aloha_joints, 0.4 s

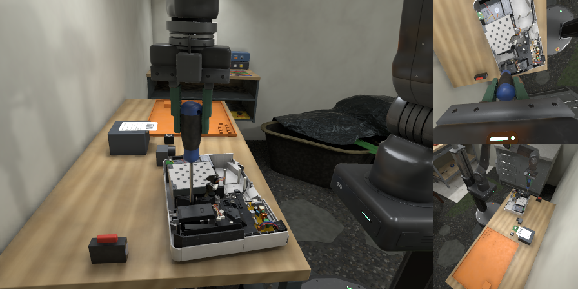R joints -21 34 73 0 74 115, 578 124 233, -1 -1 -100, -100 7 0, 33. Torso joints 490. Camera 566 523 379, -7 -91 -41, -100 6 5
[-0.361, 0.587, 1.268, -0.008, 1.295, 2.002, 0.30, 0.490]

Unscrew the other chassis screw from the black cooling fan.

[-0.360, 0.587, 1.270, -0.006, 1.292, 2.625, 0.00, 0.490]
